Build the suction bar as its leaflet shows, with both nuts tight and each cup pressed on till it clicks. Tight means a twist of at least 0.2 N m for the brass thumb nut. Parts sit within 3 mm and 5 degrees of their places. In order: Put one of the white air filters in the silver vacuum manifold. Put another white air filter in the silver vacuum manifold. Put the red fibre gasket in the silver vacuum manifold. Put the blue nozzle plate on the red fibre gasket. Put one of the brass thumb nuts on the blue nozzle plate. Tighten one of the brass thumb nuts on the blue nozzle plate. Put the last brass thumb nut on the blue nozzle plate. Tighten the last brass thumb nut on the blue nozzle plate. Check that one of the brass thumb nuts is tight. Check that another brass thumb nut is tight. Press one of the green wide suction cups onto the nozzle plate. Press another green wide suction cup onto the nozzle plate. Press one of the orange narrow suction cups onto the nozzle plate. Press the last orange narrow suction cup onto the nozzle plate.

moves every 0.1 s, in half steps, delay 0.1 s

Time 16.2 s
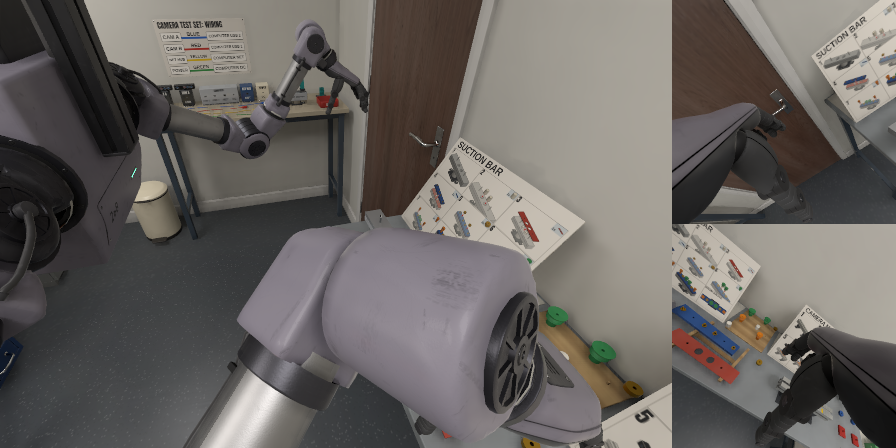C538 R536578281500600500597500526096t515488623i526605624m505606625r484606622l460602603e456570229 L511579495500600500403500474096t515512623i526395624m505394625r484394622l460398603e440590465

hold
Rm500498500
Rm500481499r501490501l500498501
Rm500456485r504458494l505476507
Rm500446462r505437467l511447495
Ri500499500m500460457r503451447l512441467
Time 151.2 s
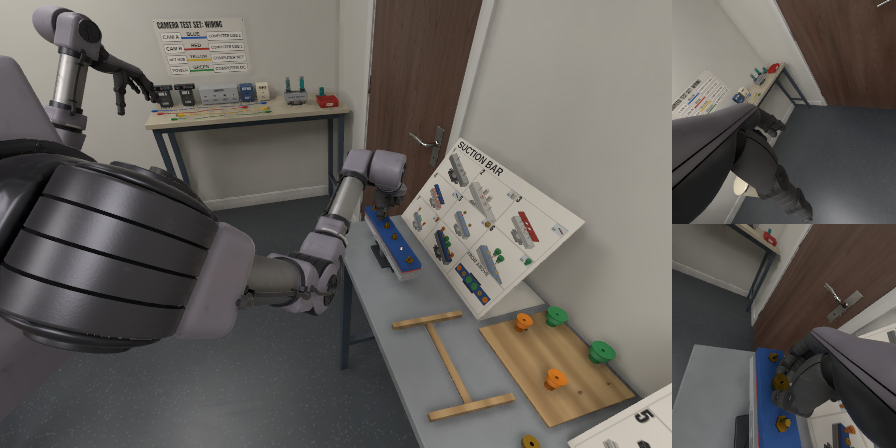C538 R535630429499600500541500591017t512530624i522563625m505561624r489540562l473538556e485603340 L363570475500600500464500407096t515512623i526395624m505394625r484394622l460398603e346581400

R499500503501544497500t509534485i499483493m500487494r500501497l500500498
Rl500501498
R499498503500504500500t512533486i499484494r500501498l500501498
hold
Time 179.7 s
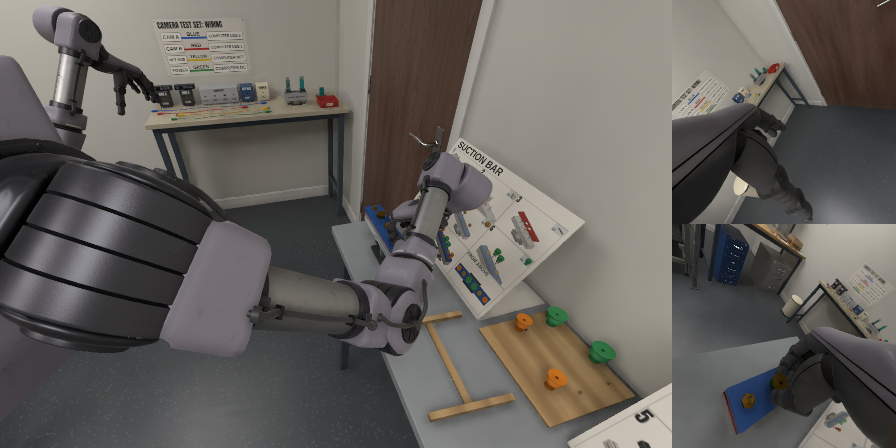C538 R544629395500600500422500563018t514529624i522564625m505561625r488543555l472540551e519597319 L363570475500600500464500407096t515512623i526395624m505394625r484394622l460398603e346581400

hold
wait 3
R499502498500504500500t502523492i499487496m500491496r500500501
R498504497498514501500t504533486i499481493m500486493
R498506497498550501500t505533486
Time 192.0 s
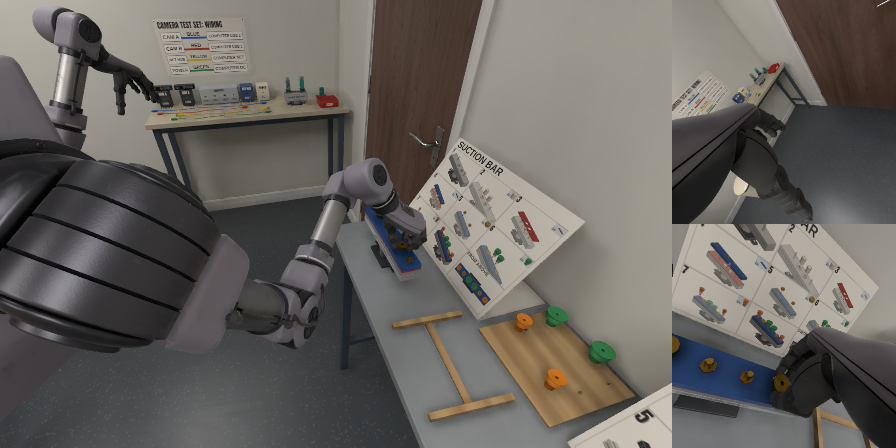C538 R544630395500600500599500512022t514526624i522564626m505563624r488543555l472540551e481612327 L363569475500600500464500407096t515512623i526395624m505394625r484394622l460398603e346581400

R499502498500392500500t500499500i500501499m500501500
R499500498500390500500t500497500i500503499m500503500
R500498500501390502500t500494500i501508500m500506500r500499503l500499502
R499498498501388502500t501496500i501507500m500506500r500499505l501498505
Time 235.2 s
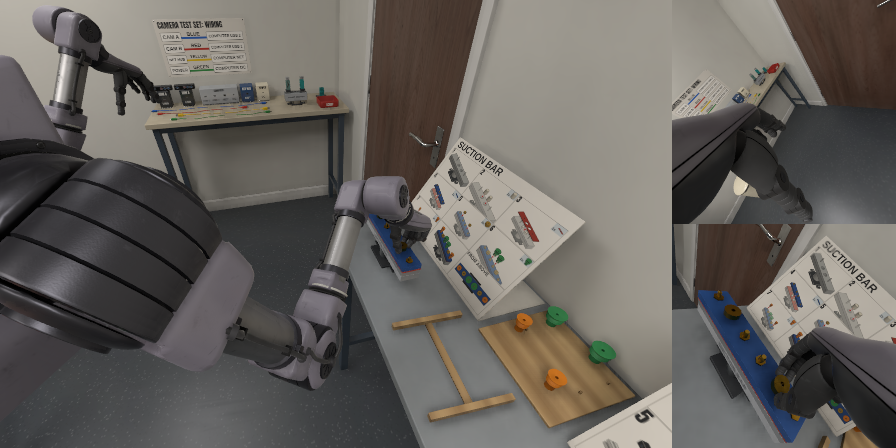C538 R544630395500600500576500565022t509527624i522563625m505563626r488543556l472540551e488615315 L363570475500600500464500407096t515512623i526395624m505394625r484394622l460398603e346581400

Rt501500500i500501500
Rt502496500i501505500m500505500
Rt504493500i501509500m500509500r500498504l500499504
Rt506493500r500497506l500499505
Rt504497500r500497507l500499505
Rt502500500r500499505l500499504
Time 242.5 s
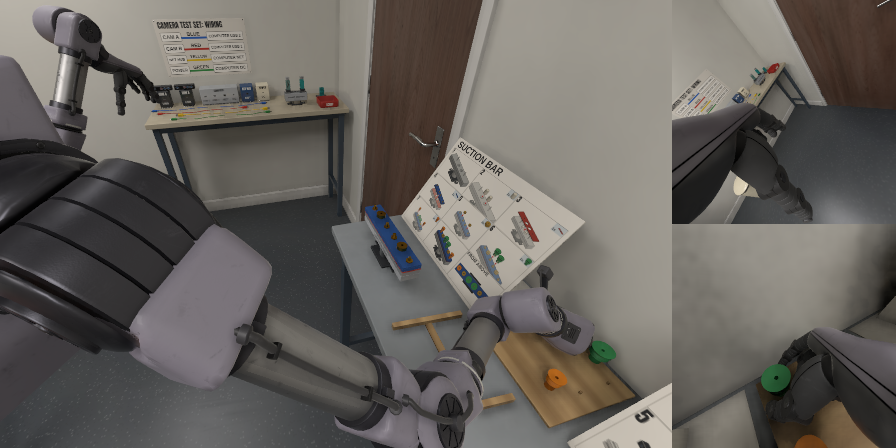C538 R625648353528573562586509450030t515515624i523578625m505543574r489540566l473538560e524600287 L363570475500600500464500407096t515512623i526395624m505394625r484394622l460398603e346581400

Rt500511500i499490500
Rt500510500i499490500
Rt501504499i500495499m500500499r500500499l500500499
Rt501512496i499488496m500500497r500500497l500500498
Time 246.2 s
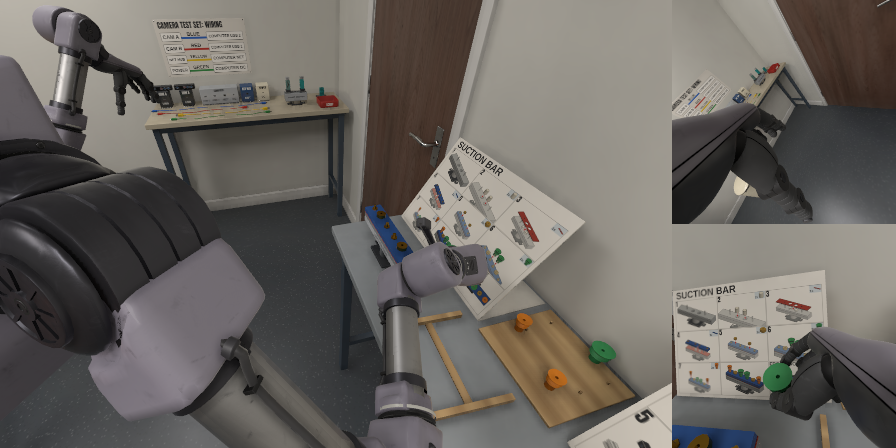C538 R564621379495573568599494514016t515526624i522568625m505545563r488543555l472540551e514605267 L363570475500600500464500407096t515512623i526395624m505394625r484394622l460398603e346581400

R455490588496468512500
R455492588495466511500
R455494588495466511500
R452496587495468511500
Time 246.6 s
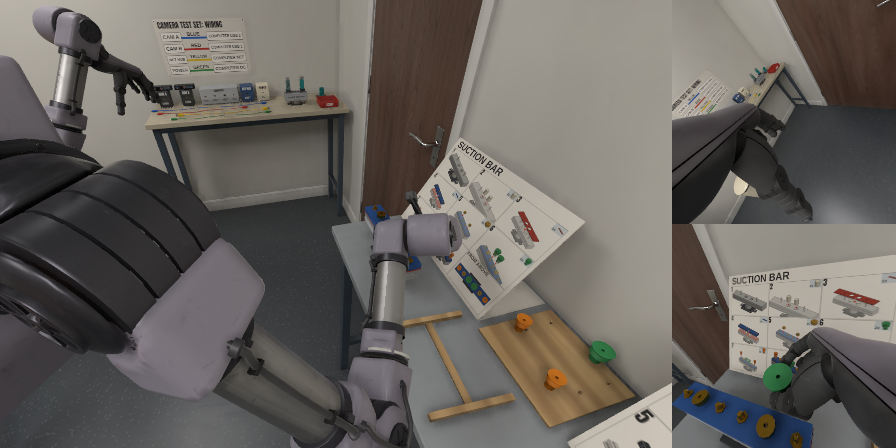C538 R553619399472573562593503538016t515526624i522568625m505545563r488543555l472540551e509611289 L363570475500600500464500407096t515512623i526395624m505394625r484394622l460398603e346581400

R449502582496468508500
R450510572497470507500
R456516553498476504500
R467518537498480501500
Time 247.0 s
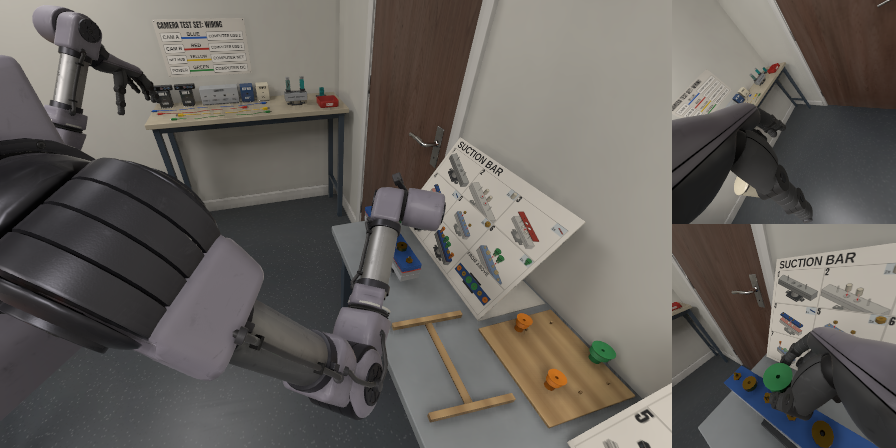C538 R541621414456573552582509557016t515526624i522568625m505545563r488543555l472540551e503612307 L363570475500600500464500407096t515512623i526395624m505394625r484394622l460398603e346581400

R482512519
hold
R500500500500500500500
hold
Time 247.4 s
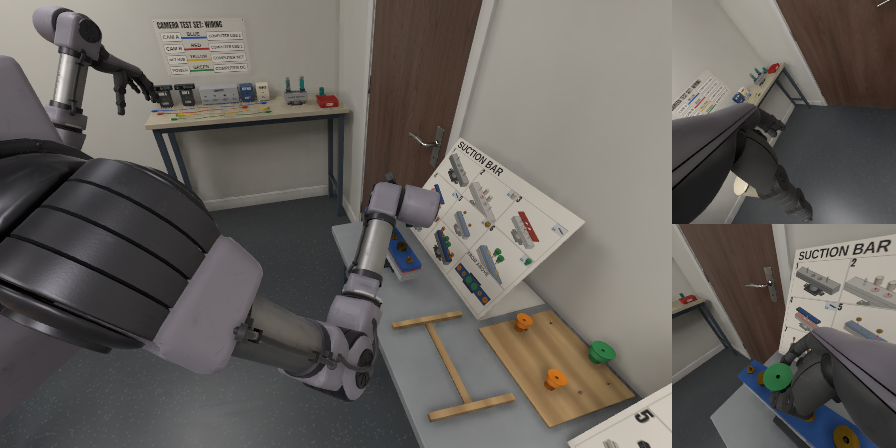C538 R539622416453573550579509561016t515526624i522568625m505545563r488543555l472540551e502612310 L363570475500600500464500407096t515512623i526395624m505394625r484394622l460398603e346581400

R500502500
R500506500
R498510501
R498510501
R500510500
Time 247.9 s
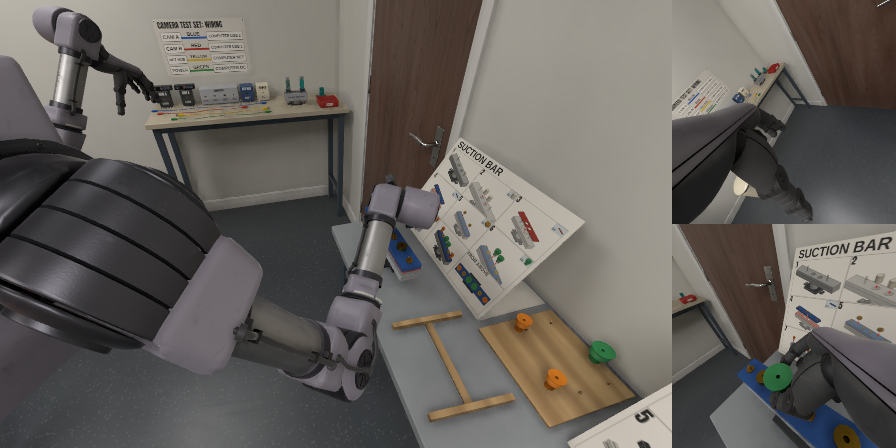C538 R538624417453573550579509561016t515526624i522568625m505545563r488543555l472540551e501612310 L363570475500600500464500407096t515512623i526395624m505394625r484394622l460398603e346581400

R500510500
R500508500
R500506500
R500506500
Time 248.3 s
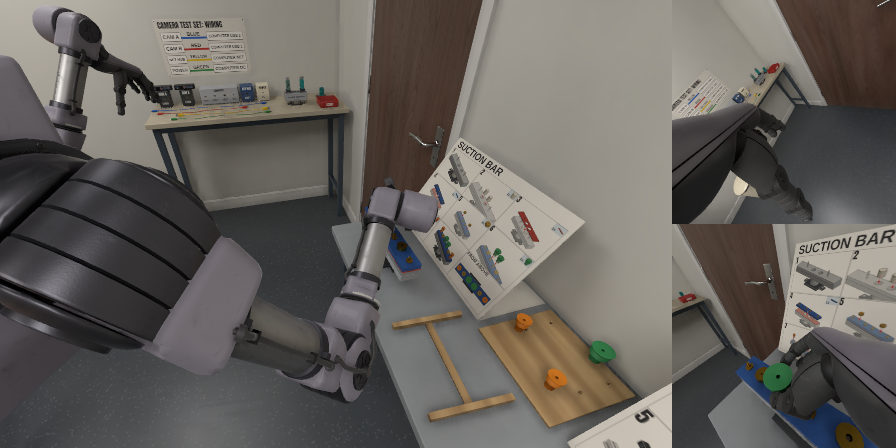C538 R538626417453573550579509561016t515526624i522568625m505545563r488543555l472540551e501612310 L363570475500600500464500407096t515512623i526395624m505394625r484394622l460398603e346581400

R500506500
R500506500
R500506500t503522494
R500508500
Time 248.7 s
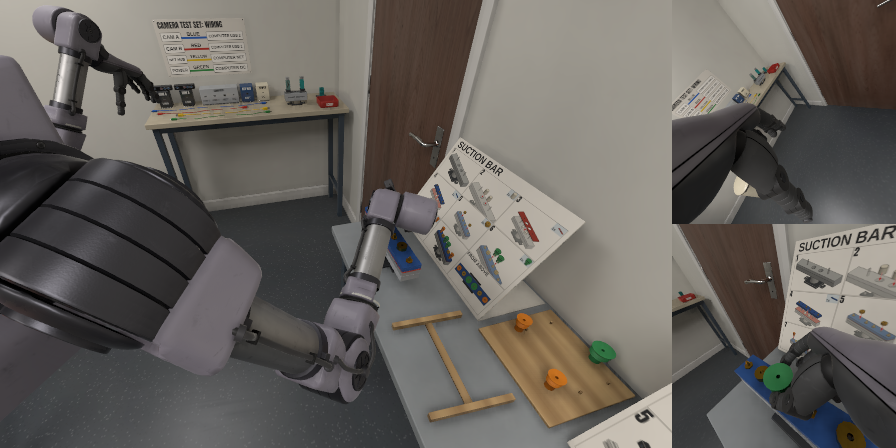C538 R538627417453573550579509561016t515526624i522568625m505545563r488543555l472540551e500612309 L363570475500600500464500407096t515512623i526395624m505394625r484394622l460398603e346581400

R502508499
R502508499
R502510499
R500500500
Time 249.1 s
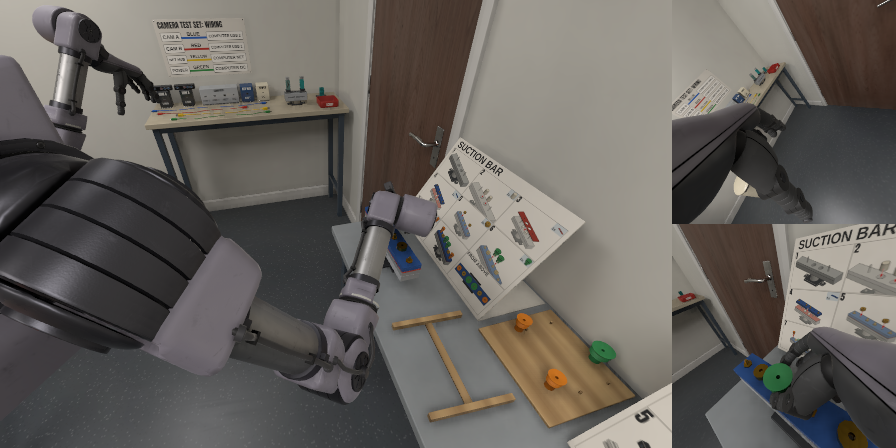C538 R538628417453573550579509561016t515525624i522567625m505545563r488543555l472540551e500613309 L363570475500600500464500407096t515512623i526395624m505394625r484394622l460398603e345581400

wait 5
Rt503519495i498481494
Rt501508498i499492498
Rt500499500i500501500
hold
hold
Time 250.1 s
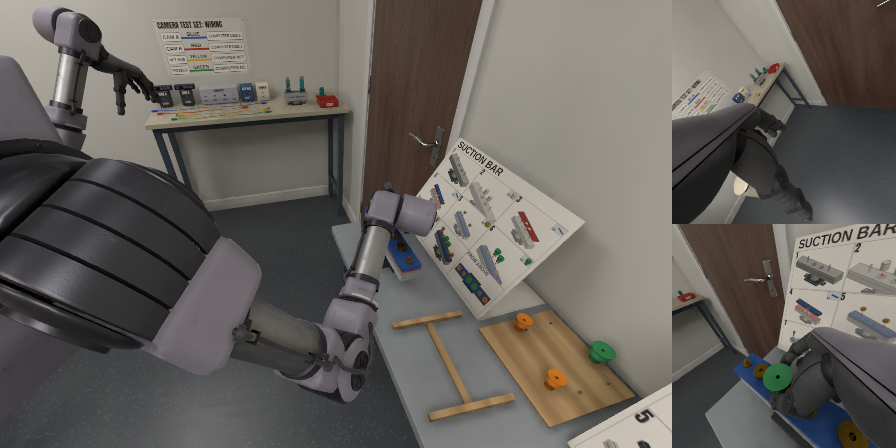C538 R538628417453573550579509561019t514523624i522569625m505545563r488543555l472540551e500613310 L363570475500600500464500407096t515512623i526395624m505394625r484394622l460398603e346581400

Rt500499500i500500499
Rt500498500i500502500
Rt500493500i500506500m500499502r500499502l500499502
Rt501491500i501510500m500498506r500498506l501498505
Ri501507500m500498507r500497507l501497506
Rt500497500i500503500m500499507r500498506l500499505
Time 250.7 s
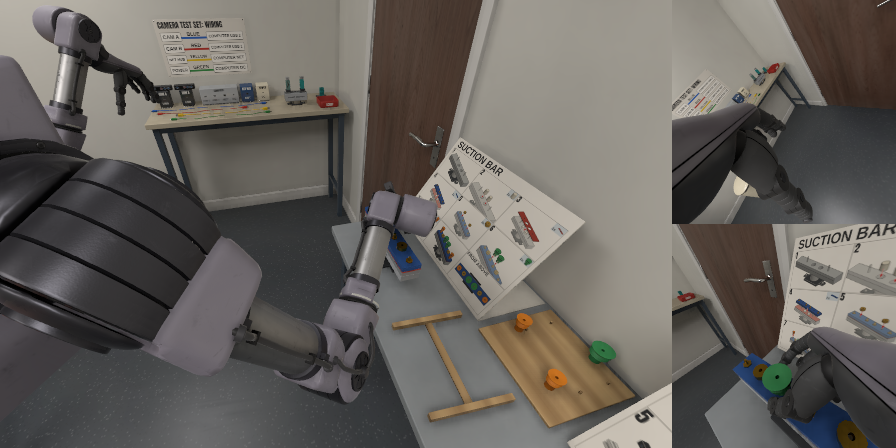C538 R538628417453573550579509561030t515516624i523577625m505543567r488541560l473539554e500613309 L363570475500600500464500407096t515512623i526395624m505394625r484394622l460398603e346581400

Rm500500505r500499504l500500503
Rm500501504r500500503l500500502
R504490495
R509476489l500500501
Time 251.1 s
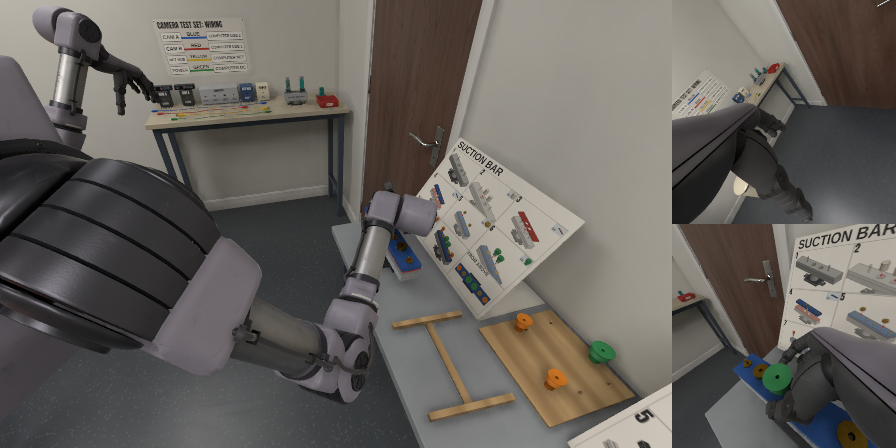C538 R538628417453573550579509561032t515514624i523579625m505543574r489540565l473538559e501612309 L363570475500600500464500407096t515512623i526395624m505394625r484394622l460398603e346581400

R517468474500512500500
R522470461500528500500
R527476443502534499500
R534482432503534498500
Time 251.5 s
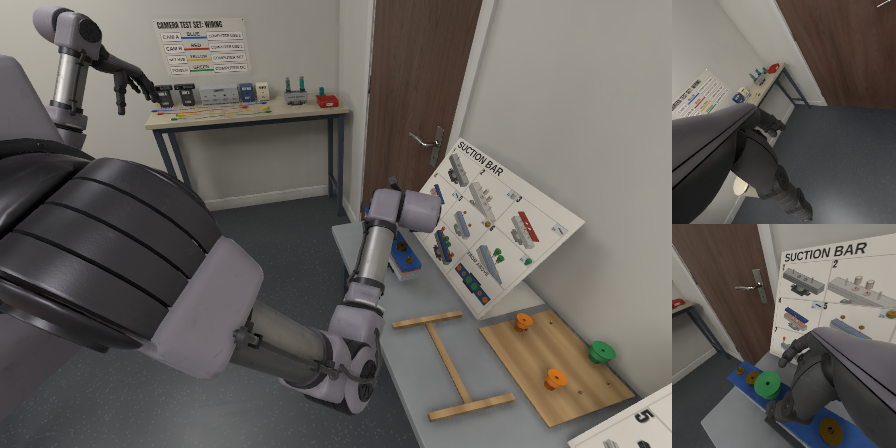C538 R543621410461573556587509549032t515514624i523579625m505544574r489540566l473538559e503613301 L363570475500600500464500407096t515512623i526395624m505394625r484394622l460398603e345581400

R540488420502536496500
R543494413501536497500
R545500412501536497500
R546502411501536494500
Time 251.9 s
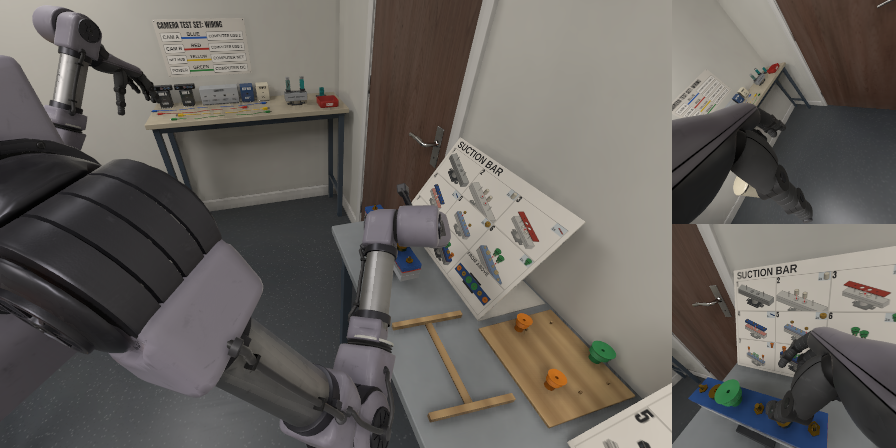C538 R553619393479573565597506524032t515514624i523579625m505544574r489540566l473538559e508611282 L363570475500600500464500407096t515512623i526395624m505394625r484394622l460398603e345581400

R548506413501534494500
R550510413499534496500
R556512414499536496500
R557512416501536497500
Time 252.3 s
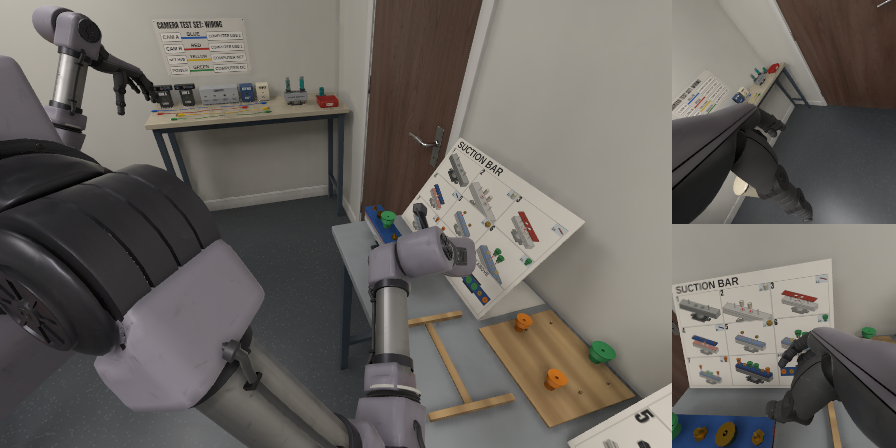C538 R564621374500573568600502498032t515514624i523579625m505544574r489540566l473538559e516602263 L363570475500600500464500407096t515512623i526395624m505394625r484394622l460398603e345581400

R560516421501536497500
R564518423499536498500
R569518430500536500500
R575518435501538502500
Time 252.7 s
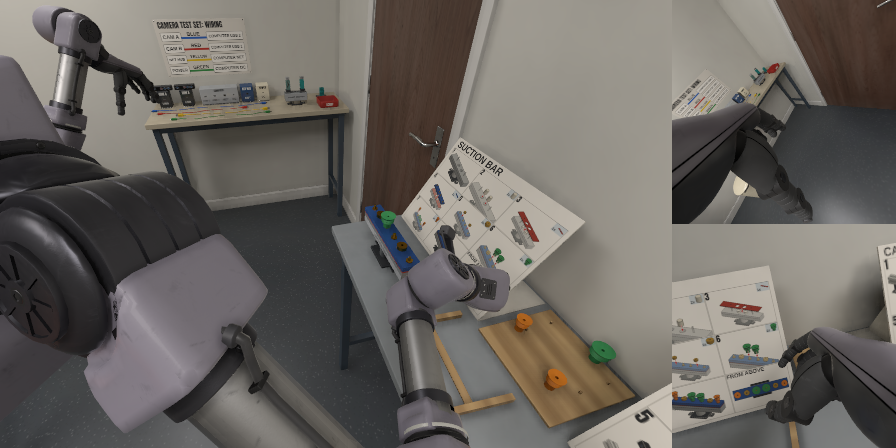C538 R579624356519573565596501472032t515514624i523579625m505544574r489540566l473538559e525588252 L363570475500600500464500407096t515512623i526395624m505394625r484394622l460398603e345581400

R579520442499536503500
R584520446501536504500
R587518454502536503500
R590520459503536505500
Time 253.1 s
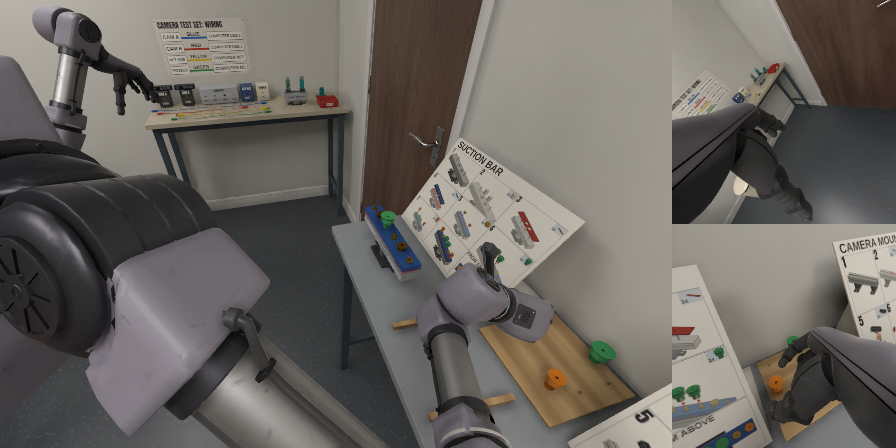C538 R598628344534573559585503447032t515514624i523579625m505544574r489540566l473538559e528585255 L363570475500600500464500407096t515512623i526395624m505394625r484394622l460398603e345581400

R589522464503536505500
R590522466502536503500
R583528466502536503500
R576532466502534503500
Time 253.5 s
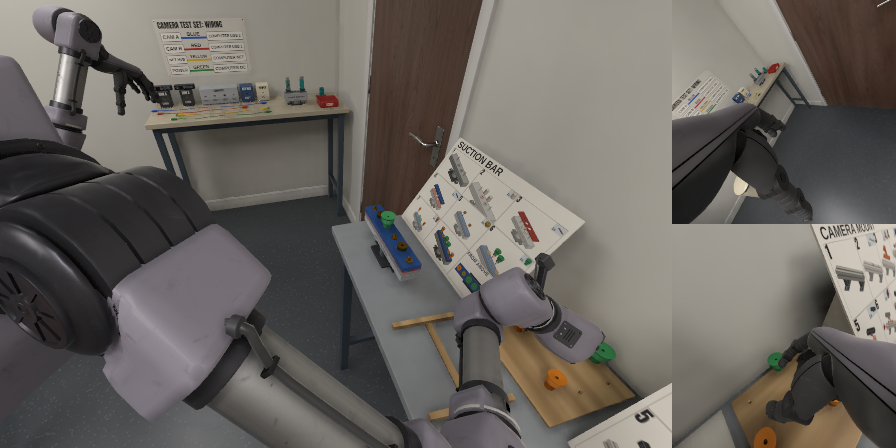C538 R618633335546573550567508426032t515514624i523579625m505544574r489540566l473538559e528592268 L363570475500600500464500407096t515512623i526395624m505394625r484394622l460398603e346581400

R560532472501530502500
R542530477500524500500
R523522487500516500500
hold
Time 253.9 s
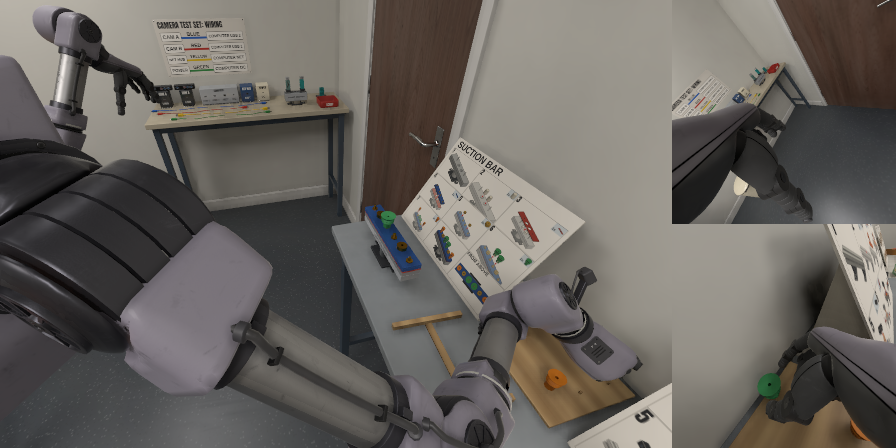C538 R631639328554574541551510414032t515514624i523579625m505544574r489540566l473538559e528596280 L363570475500600500464500407096t515512623i526395624m505394625r484394622l460398603e346581400

hold
hold
R498500501
hold
R505510504
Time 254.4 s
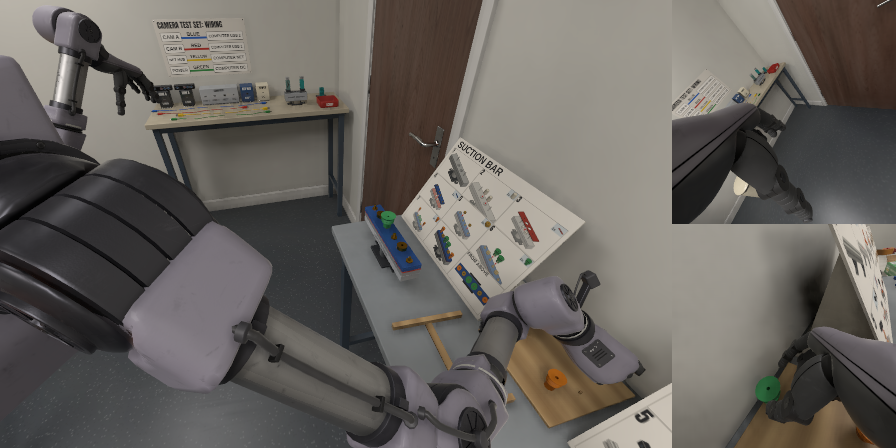C538 R631640328555573540550510414032t515514624i523579625m505544574r489540566l473538559e528596281 L363570475500600500464500407096t515512623i526395624m505394625r484394622l460398603e346581400

R511522509
R513530513
R513530513501500497500
R511526509
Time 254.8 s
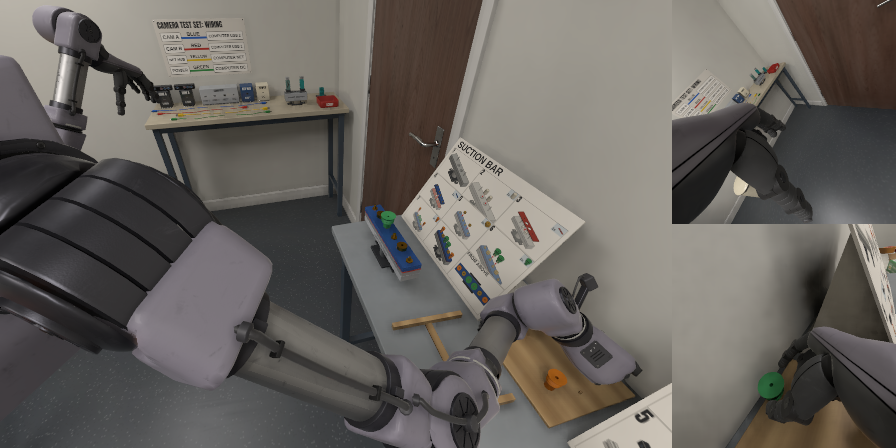C538 R633645330555573540550510414032t515514624i523579625m505544574r489540566l473538559e527597289 L363570475500600500464500407096t515512623i526395624m505394625r484394622l460398603e346581400

R509520506
R505512504
hold
hold
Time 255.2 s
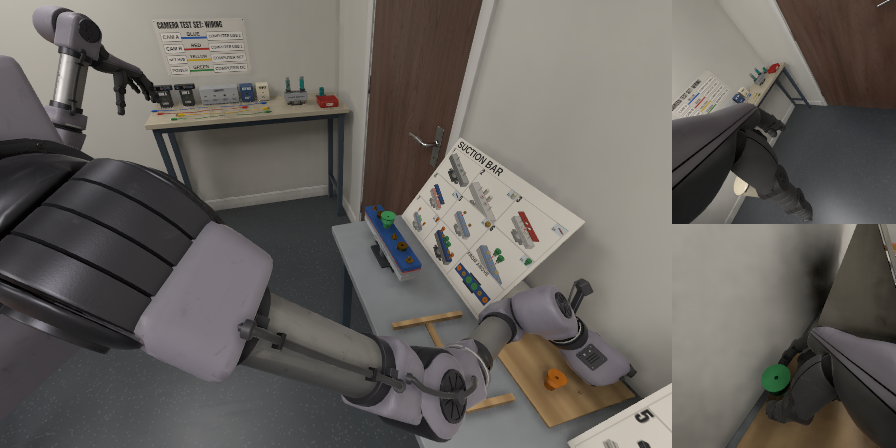C538 R635648332556573540550509414032t515514624i523579625m505544574r489540566l473538559e526597294 L363570475500600500464500407096t515512623i526395624m505394625r484394622l460398603e346581400

Rt500501500
Rt500505500i499496500
Rt500508500i499493500
Rt500510500i499490500
Rt500511500i499489500
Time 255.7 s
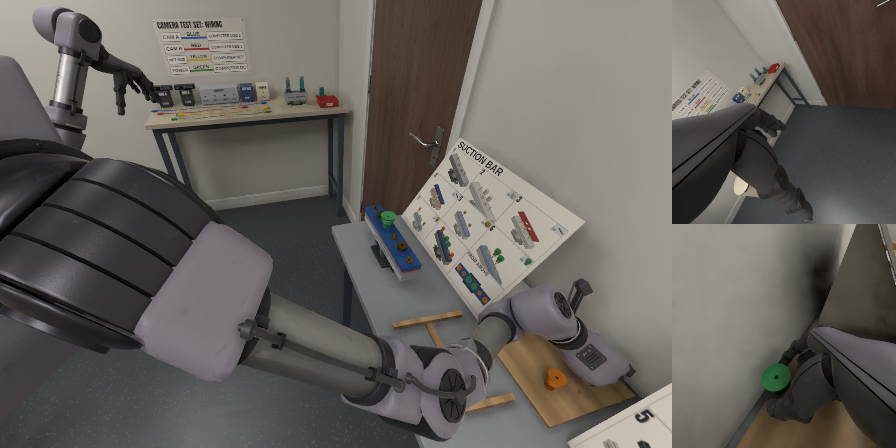C538 R635648332556573540550509414023t515520624i523573625m505544574r489540566l473538559e526597294 L363570475500600500464500407096t515512623i526395624m505394625r484394622l460398603e346581400

Rt501503500i500497500
Rt501510497i499491497m500500498r500500498l500500498
Rt502519494i498482494m500500497r500500497
Rt502522493i498480493m500500497r500500497l500500497
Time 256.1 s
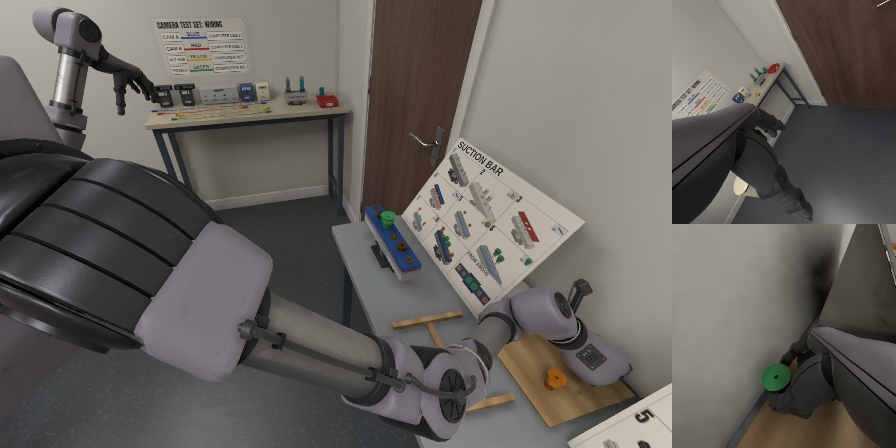C538 R635648332556573540550509414017t514525624i522568625m505544573r489540564l473538558e526597293 L363570475500600500464500407096t515512623i526395624m505394625r484394622l460398603e346581400

Rt503523494i498478493m500500497r500500497
Rt504522494m500500497r500500497l500500498
Rm500500497r500500497l500500498
Rm500500497r500501497l500500498
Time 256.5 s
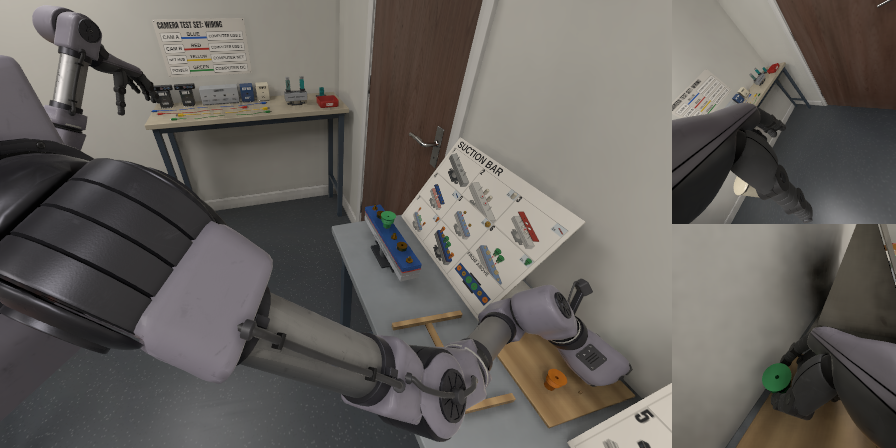C538 R635648332556573540550509414015t513526624i522568625m505544569r489540560l473538555e526597294 L363570475500600500464500407096t515512623i526395624m505394625r484394622l460398603e346581400

hold
R500490500t505522493m500500497r500501498l500501498
R500478500
R492468498498488501500t506522493i498478492m500500497r500501498l500501498
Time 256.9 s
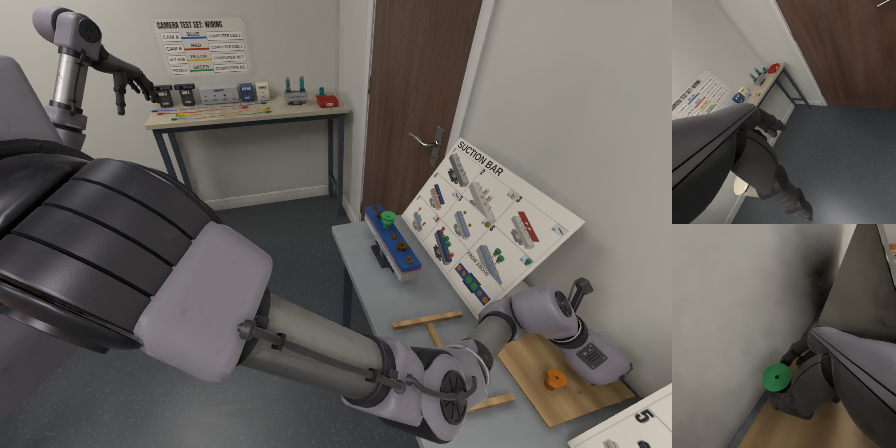C538 R635646332556573540550509414015t513526624i522568625m505544565r488541557l473539553e527597292 L363570475500600500464500407096t515512623i526395624m505394625r484394622l460398603e346581400

R478462500497474499500
R452460503494466499500
R428462512493464497500m500501499r500501500l500501499
R411466518492464498500
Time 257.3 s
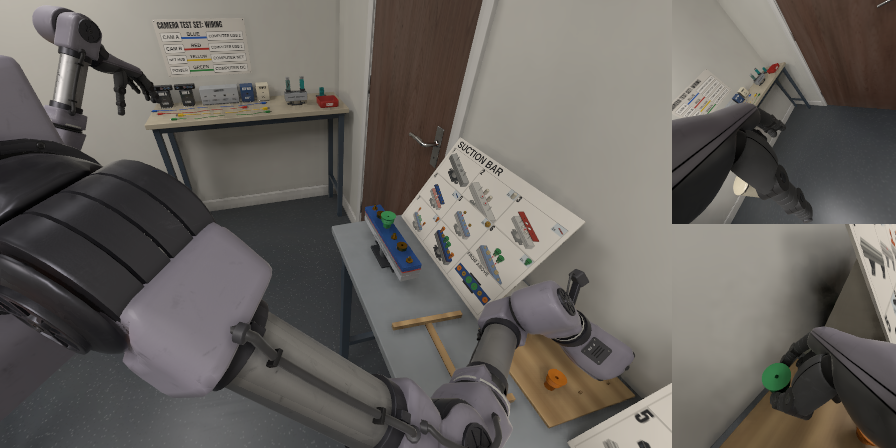C538 R625637333547574549568505427015t514526624i522568625m505544563r488542556l472539551e527594270 L363570475500600500464500407096t515512623i526395624m505394625r484394622l460398603e345581400

R406472522492466498500
R402474527492468496500
R401476532492468496500
R404478540493466497500
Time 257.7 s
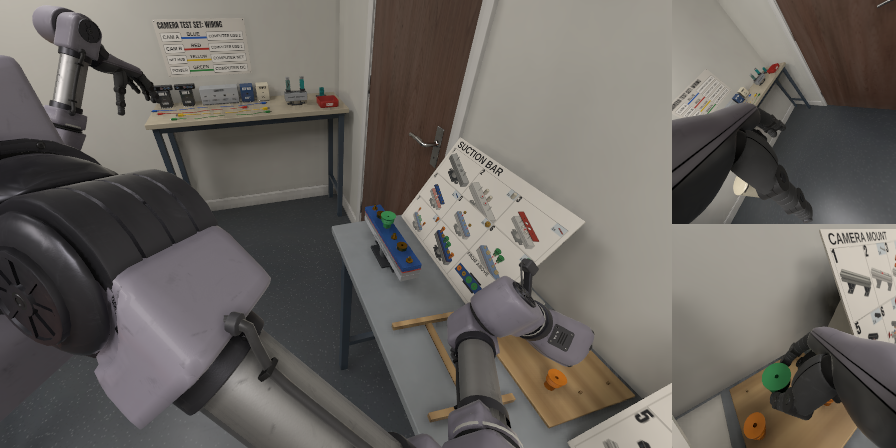C538 R603632339537576554583498445015t514526624i522568625m505545563r488543556l472540551e528586254 L363570475500600500464500407096t515512623i526395624m505394625r484394622l460398603e345581400

R410480546495464496500
R416480554498464497500
R420480561499464498500
R427478568501462502500
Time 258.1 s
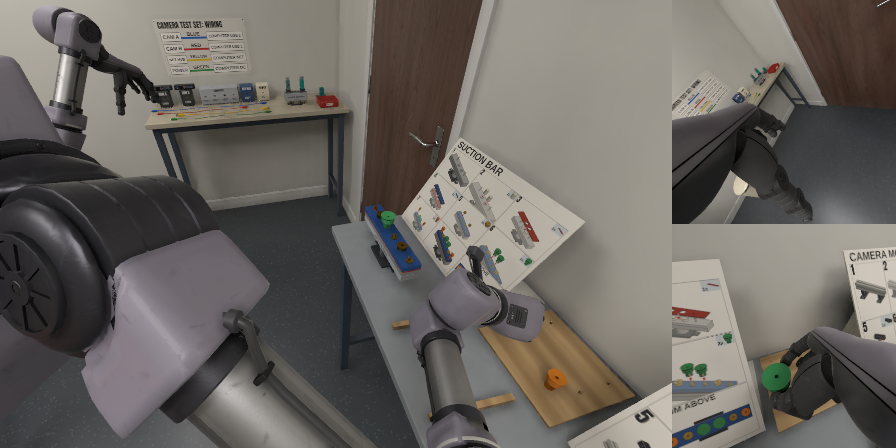C538 R584627350524576560595495468015t514526624i522568625m505545563r488543556l472540551e525587251 L363570475500600500464500407096t515512623i526395624m505394625r484394622l460398603e346581400

R435480572502462503500
R442480575503464505500
R444480581502464506500
R450480579502464506500
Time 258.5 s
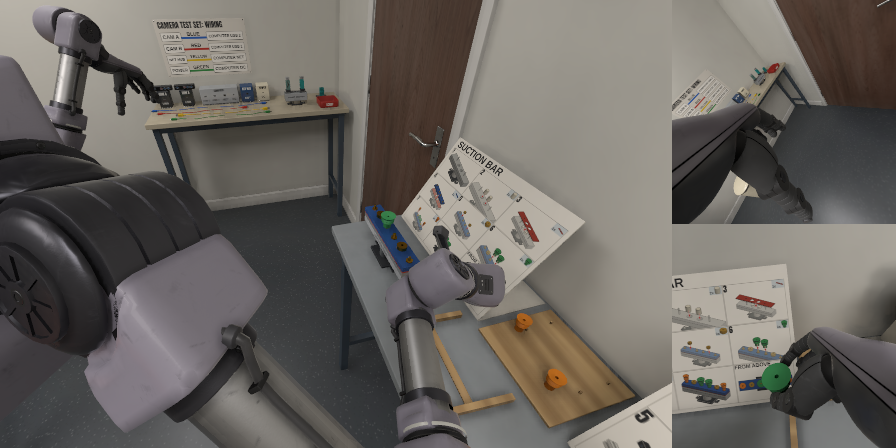C538 R570623367504576564600498495015t514526624i522568625m505545563r488543556l472540551e520597258 L363570475500600500464500407096t515512623i526395624m505394625r484394622l460398603e346581400

R451480581503464508500
R452484580503464508500
R452486583503464508500
R454488582500466507500
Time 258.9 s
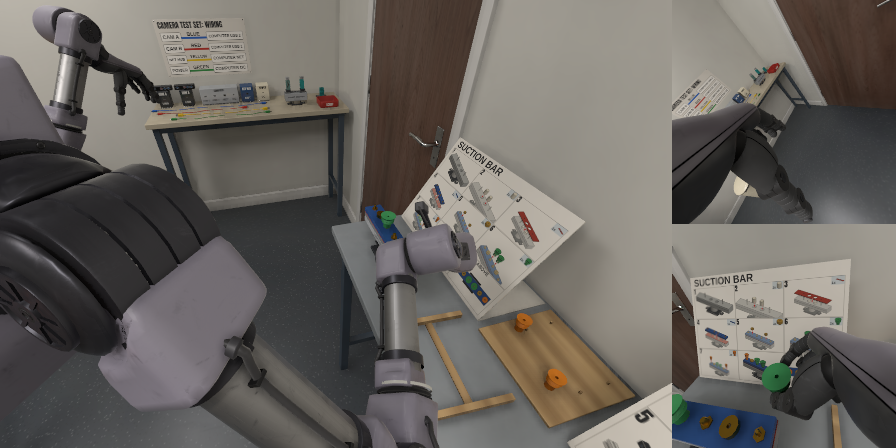C538 R558619385482575564597504522015t514526624i522568625m505545563r488543556l472540551e514606274 L363570475500600500464500407096t515512623i526395624m505394625r484394622l460398603e346581400

R452490580500464507500
R454498574500464507500
R455504566499464506500
R461514550499466503500
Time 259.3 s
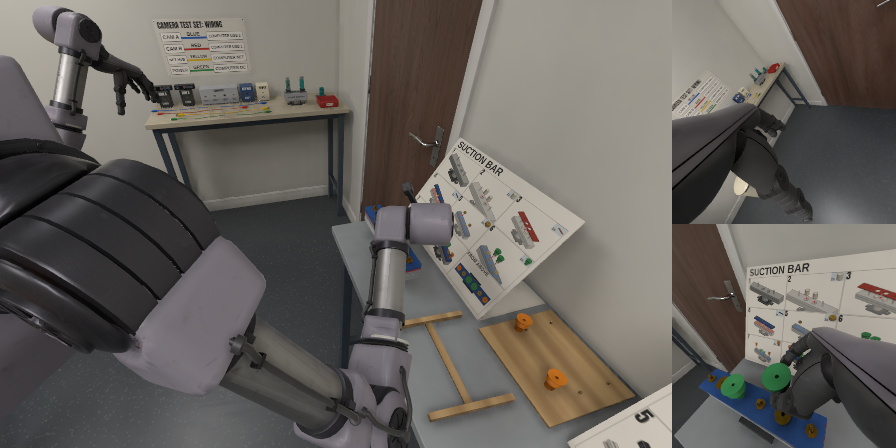C538 R547618401462574556587508548015t514526624i522568625m505545563r488543556l472540551e510610292 L363570475500600500464500407096t515512623i526395624m505394625r484394622l460398603e346581400

R471524532499470503500
R483522514499480503500
hold
hold
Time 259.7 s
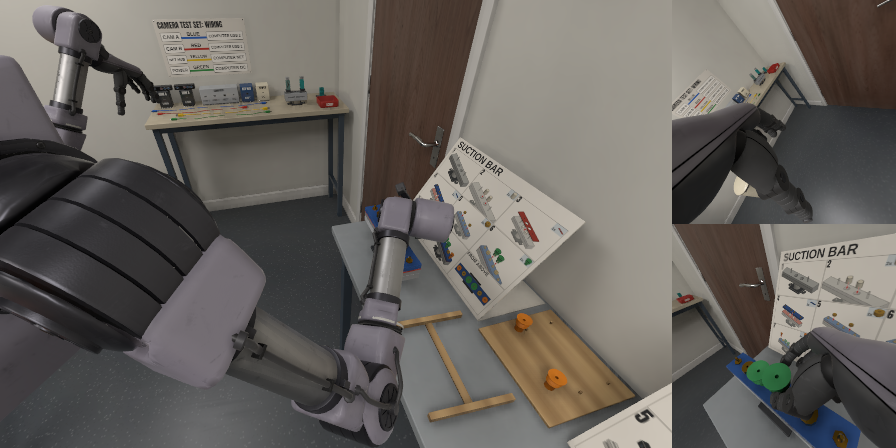C538 R542622405453573549579510561015t514526624i522568625m505545563r488543556l472540551e509611296 L363570475500600500464500407096t515512623i526395624m505394625r484394622l460398603e346581400

R500500500
R500500500
R500502500
R499506498
R499510498
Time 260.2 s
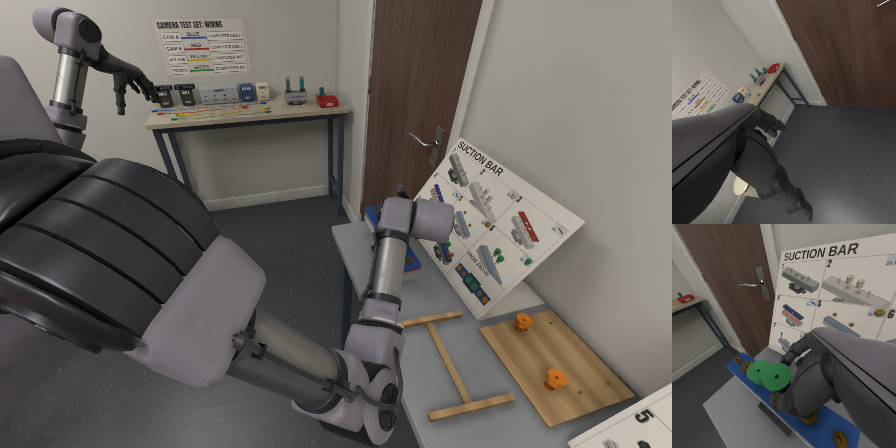C538 R542623405453573550579510560015t514526624i522568625m505545563r488543556l472540551e509611296 L363570475500600500464500407096t515512623i526395624m505394625r484394622l460398603e346581400

R499512498
R500510500
R500508500
R500506500
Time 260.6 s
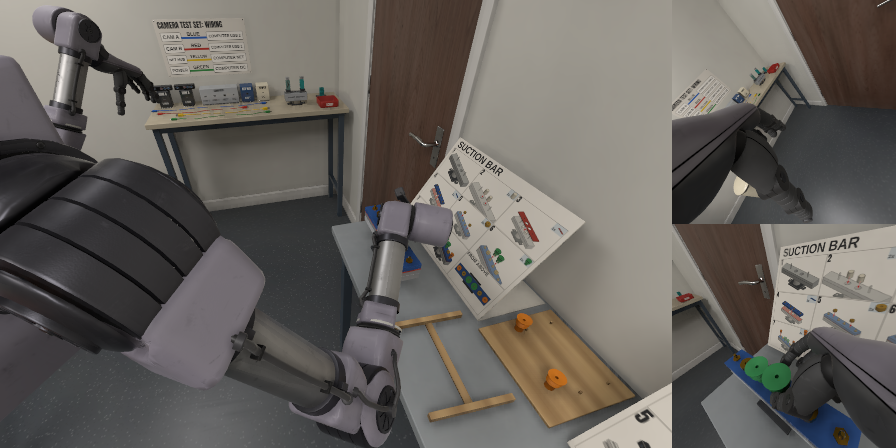C538 R542625405453573550579510560015t514526624i522568625m505545563r488543556l472540551e508611296 L363570475500600500464500407096t515512623i526395624m505394625r484394622l460398603e346581400

R500506500
R500506500
R500506500
R500508500
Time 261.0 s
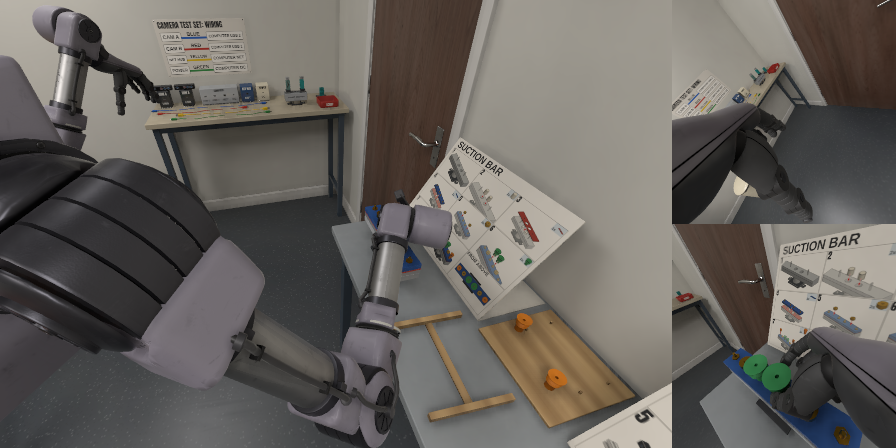C538 R542626405453573550579510560015t514526624i522568625m505545563r488543556l472540551e507612295 L363570475500600500464500407096t515512623i526395624m505394625r484394622l460398603e346581400

R500508500
R500508500
R500508500
R500508500
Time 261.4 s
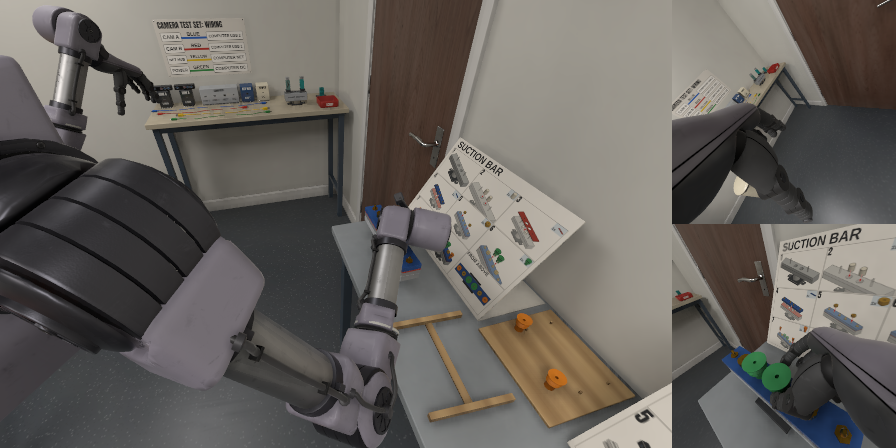C538 R542628405453573550579510560015t515526624i522568625m505545563r488543556l472540551e507612295 L363570475500600500464500407096t515512623i526395624m505394625r484394622l460398603e346581400

R500508500
R500500500
hold
hold
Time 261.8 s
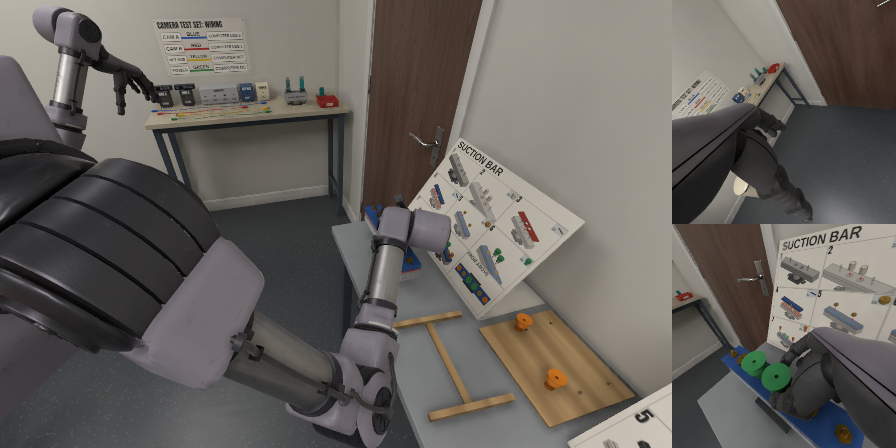C538 R542628405453573550579510560016t515526624i522568625m505545563r488543556l472540551e507612296 L363570475500600500464500407096t515512623i526395624m505394625r484394622l460398603e346581400

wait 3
Rt503520494i498480493
Rt501509498i499491498
Rt500499500i500501500
hold
hold
Rt501500500i500501500
Rt500499500i500501500
Rt500493500i500505500m500499502r500499501l500499501
Rt501489500i501508500m500499506r500499505l500499504
Rt501492500r500497506l500499504
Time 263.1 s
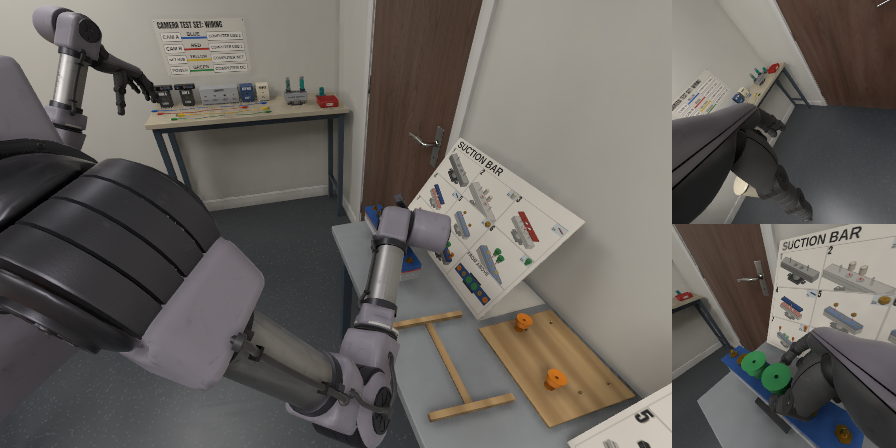C538 R542628405453573550579510560024t514520624i523573625m505544564r488542557l472539551e507612295 L363570475500600500464500407096t515512623i526395624m505394625r484394622l460398603e346581400

Rt500497500m500500506r500498506l500499505
Rm500500506r500499505l500499504
Rl500499504
R504490495m500500503r500500502
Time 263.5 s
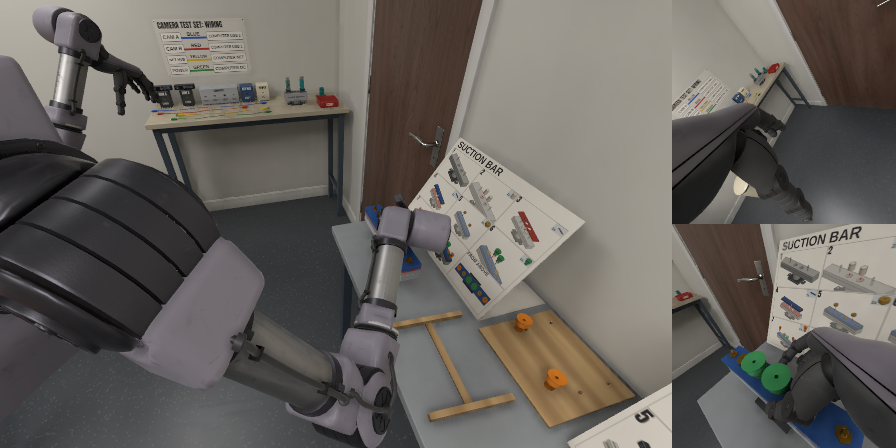C538 R542628405453573550579510560032t515514624i523578625m505544572r489540565l473538558e507612296 L363570475500600500464500407096t515512623i526395624m505394625r484394622l460398603e346581400

R508478490
R514470481500510500500
R517468474499524498500
R517474464496532498500
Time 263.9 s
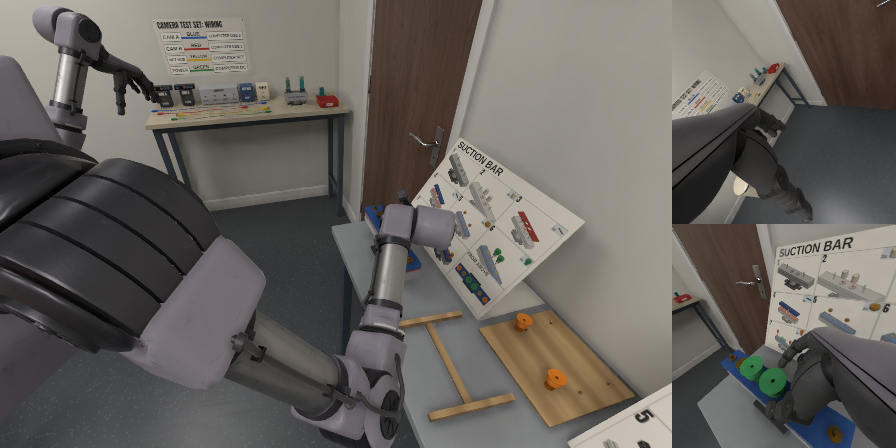C538 R544624403455573551581510558032t515514624i523578625m505544574r489540566l473538559e509611293 L363570475500600500464500407096t515512623i526395624m505394625r484394622l460398603e345581400

R518480459496534498500t500501500
R524486453495534496500t500504500i499496500
R526490449497534495500
R528496445498536497500t501500500i500500501
